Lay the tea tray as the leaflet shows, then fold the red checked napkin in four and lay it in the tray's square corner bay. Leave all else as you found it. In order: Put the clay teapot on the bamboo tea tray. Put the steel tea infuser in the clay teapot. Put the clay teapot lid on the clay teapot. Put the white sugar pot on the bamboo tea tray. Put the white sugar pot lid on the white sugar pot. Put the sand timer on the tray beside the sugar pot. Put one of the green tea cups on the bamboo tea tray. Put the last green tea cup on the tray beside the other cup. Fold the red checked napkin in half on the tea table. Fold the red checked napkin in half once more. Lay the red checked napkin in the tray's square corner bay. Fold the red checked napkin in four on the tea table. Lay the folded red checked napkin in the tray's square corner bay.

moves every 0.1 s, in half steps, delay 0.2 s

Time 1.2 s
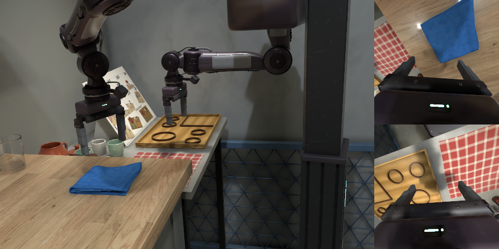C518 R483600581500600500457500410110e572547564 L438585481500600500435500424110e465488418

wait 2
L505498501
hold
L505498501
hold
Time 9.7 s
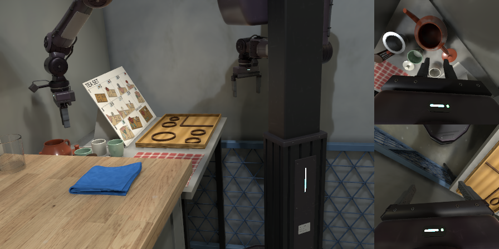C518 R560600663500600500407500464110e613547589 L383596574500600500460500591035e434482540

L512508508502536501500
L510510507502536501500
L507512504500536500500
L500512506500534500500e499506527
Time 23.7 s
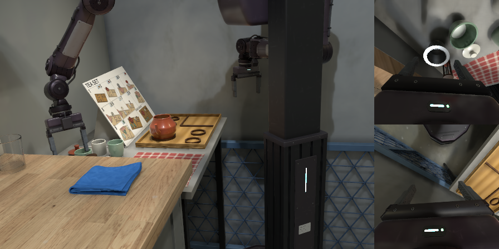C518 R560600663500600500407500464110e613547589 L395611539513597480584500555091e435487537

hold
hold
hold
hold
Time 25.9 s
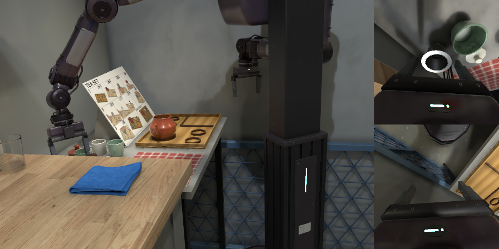C518 R560600663500600500407500464110e613547589 L396619538513597480583500555094e436493540

L502496499500500500490
L502494499500500500490
L504480499500500500490
L506462502500496500500
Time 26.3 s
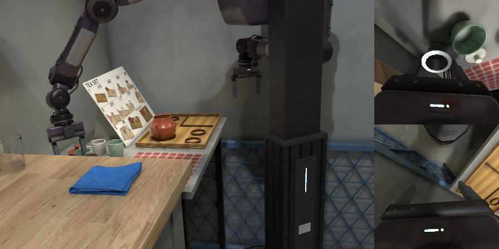C518 R560600663500600500407500464110e613547589 L395619538514597480583500555073e436493541

L514434508500486500500
L524414517500476500500
L544422535500470500500
L564440554500468500500
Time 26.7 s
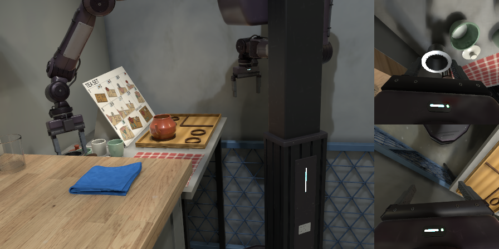C518 R560600663500600500407500464110e613547589 L396610539514597480581500559073e435486535

L574460569500468500500
L576474576501468498500
L576482578499468498500
L574484577500468500500
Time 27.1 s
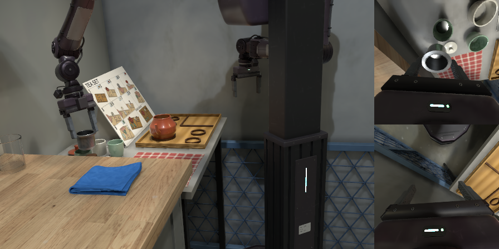C518 R561600663500600500407500464110e613547589 L408597550517597485564501577073e436477526

L574484577500470500500
L574484577500470500500
L576486578500468500500
L574488577500468500500
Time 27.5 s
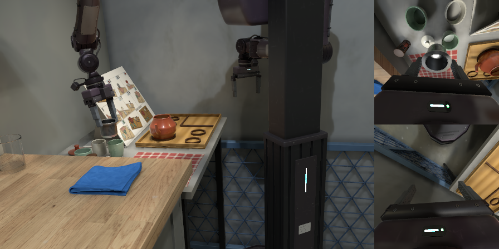C518 R560600663500600500407500464110e613547589 L424594568521597489544501590073e436476526

L574488577501468498500e491508531
L573488579502470499500e492508537
L571486580502470501500
L574488575500468500500
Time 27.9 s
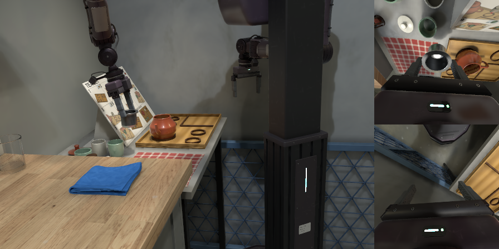C518 R561600663500600500407500464110e613547589 L440591585524597494521501598073e435478531

L575490573500468500500
L575492573500470500500
L568496567500472500500
L560498559500476500500
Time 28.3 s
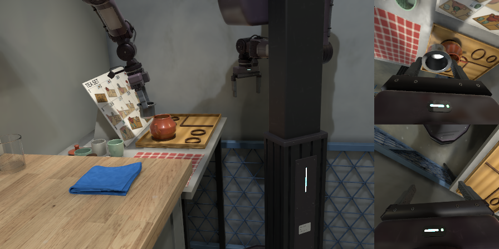C518 R560600663500600500407500464110e613548589 L456589603524597500497500600073e434481540

L543500539500482500500
L527500522502490501500
L512498508502496501500
L506498500
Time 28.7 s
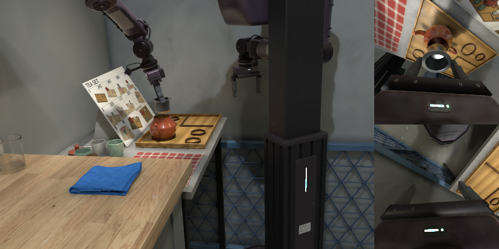C518 R561600663500600500407500464110e613548589 L468589616523597504479501598073e434485550

hold
hold
hold
hold
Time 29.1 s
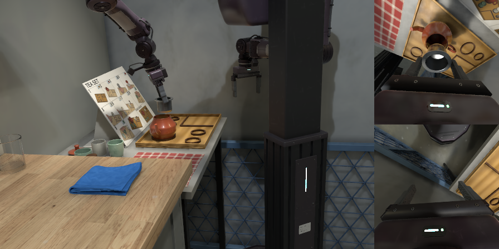C518 R560600663500600500407500464110e613548589 L470589617523597505478500597073e434486551

L500498500
Le500496508
hold
hold
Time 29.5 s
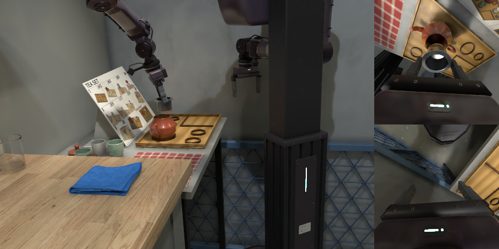C518 R560600663500600500407500464110e613548589 L470589617523597505478500597073e434486551

hold
L493508494
L486520490
L486538490
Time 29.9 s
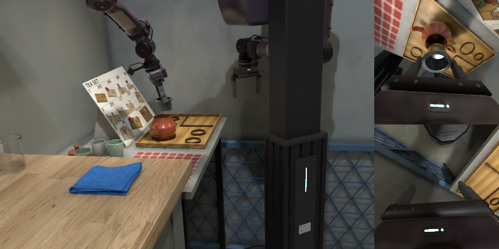C518 R560600663500600500407500464110e613548589 L469589617523597505478500597073e434485551

L490554491
L495556495
L501548498
L502534499
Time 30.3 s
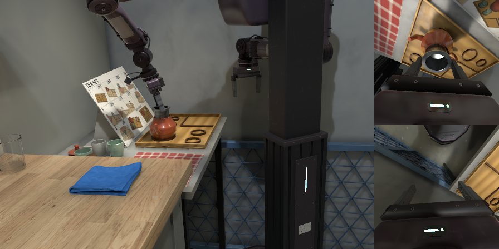C518 R560600663500600500407500464110e613548589 L466599615524597505478500597073e435488552

L502522499500500500520
hold
L502500499
hold
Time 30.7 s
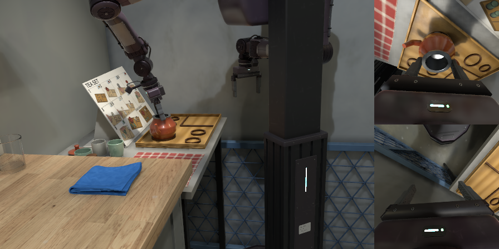C518 R560600663500600500407500464110e613548589 L466606615524597505478501597073e436492555

hold
hold
L502496499
L502480499
L497464495500496500495
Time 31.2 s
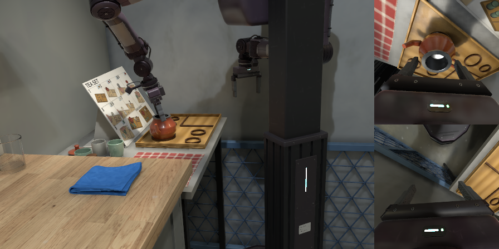C518 R560600663500600500407500464110e613548589 L466606615524597505478501597093e436492555

L480464476499484502500
L461472456500472500489
L446484447500466500500
L439496445500464500492
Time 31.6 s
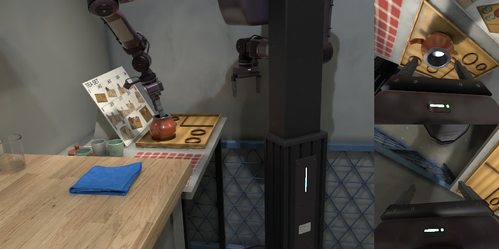C518 R561600663500600500407500464110e613548589 L464601613523597506472501596093e435489550

L438504447500464500500
L435506450500464500495
L432508454500464500500
L430508455500464500494
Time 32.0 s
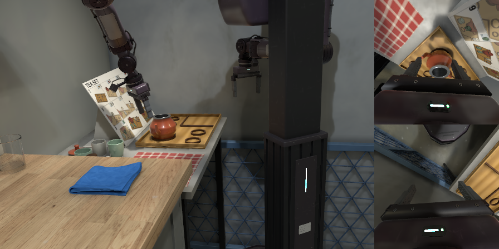C518 R560600663500600500407500464110e613548589 L451600601520597512448501585077e435483536

L427510458500464500500
L423512464501464502495
L423512470499464502500
L422512476500464500494
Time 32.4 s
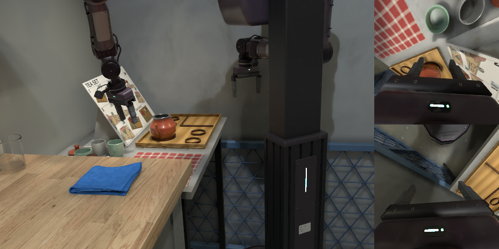C518 R560600663500600500407500464110e613548589 L434602592517597517426501567066e436480529

L421514486500464500500
L417516491500464500495
L418518497500464500500e494522536
L418520504501464502494
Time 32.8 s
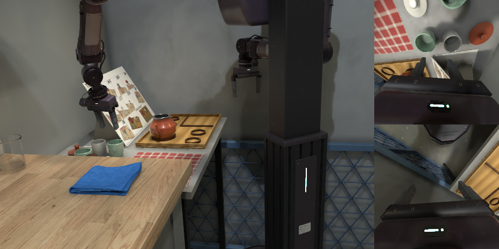C518 R560600663500600500407500464110e613548589 L416605586511597521410501544055e436480529

L420520512501464502500
L426524512499464502496
L433522516499466502500
L441522517499472502500
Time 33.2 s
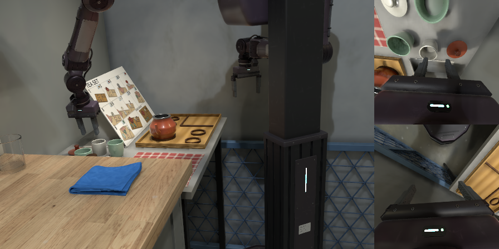C518 R560600663500600500407500464110e613548589 L397610587505597524402501518044e435486537

L459516511499480502500
L477508506499488502500
L491502502
hold
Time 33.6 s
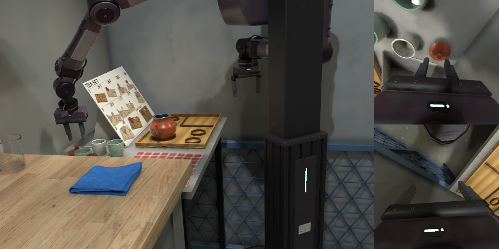C518 R560600663500600500407500464110e613548589 L384615591499597524400500496040e436496548

hold
hold
hold
L503496497
hold
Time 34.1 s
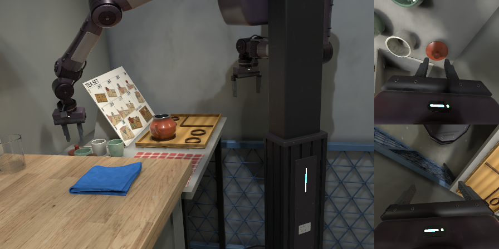C518 R561600663500600500407500464110e613548589 L383616591498597524400500494040e437497549

hold
hold
L504518501
L503536503
L505538504
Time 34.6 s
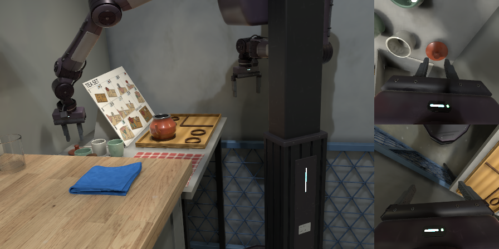C518 R560600663500600500407500464110e613548589 L383616591498597524400500494040e437497549

L502530501
L502516499
L505502497
hold
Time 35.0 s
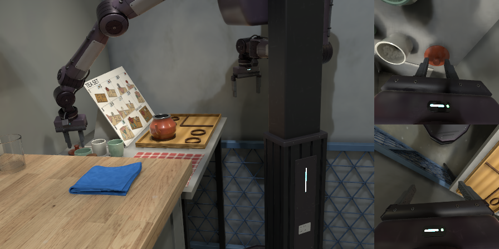C518 R560600663500600500407500464110e613548589 L382624592499597524400500494040e441506556

L503496497500500500460
hold
hold
hold
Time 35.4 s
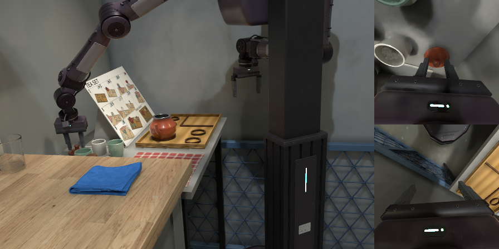C518 R560600663500600500407500464110e613548589 L383625591499597524400500494040e442507557

hold
hold
L504494499
L504480499
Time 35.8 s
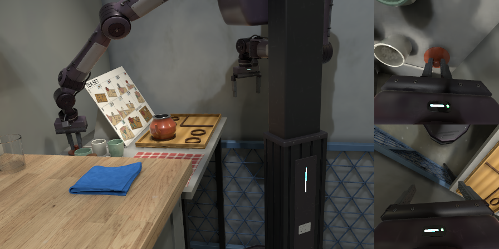C518 R560600663500600500407500464110e613548589 L383625591499597524400500494018e442507557

L505462495500498500500
L518442487500494500500
L535424481502492501500
L555424476502492501500
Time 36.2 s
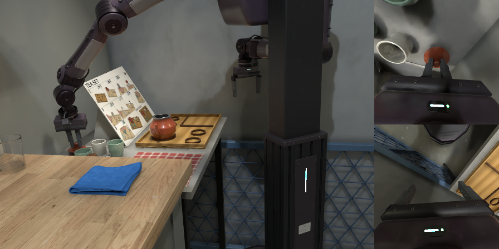C518 R560600663500600500407500464110e613548589 L383621591498597523400500494018e439502553

L579438472501492498500
L593452479501490498500
L599462489501490498500
L601472502501490498500
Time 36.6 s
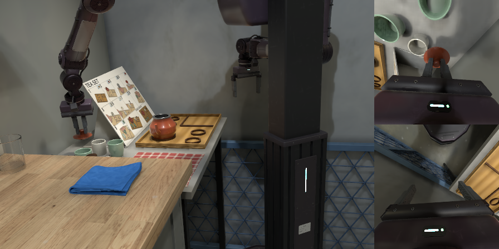C518 R560600663500600500407500464110e613548589 L394606586496597524401499487018e435484533

L602476513500490500500
L602480523500490500500
L599482530501490498500
L595484538501492498500
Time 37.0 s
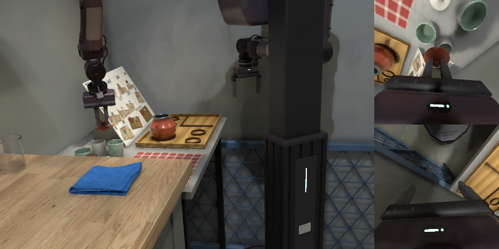C518 R560600663500600500407500464110e613548589 L416600586495597523402500479018e437475523

L593484545500492500500
L589484552500490500500
L587486558500490500500
L584484563500490500500
